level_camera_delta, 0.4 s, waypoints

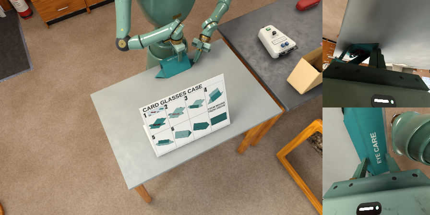R 29 1139 954, 3 100 -6, -46 6 89, 52. L 140 1184 956, -37 73 -57, 83 0 -55, 0. Base. Camera 1201, -5 88 47, 100 6 0

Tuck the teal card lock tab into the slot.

R501502495500500500499 L500507501502500499499 B500500500
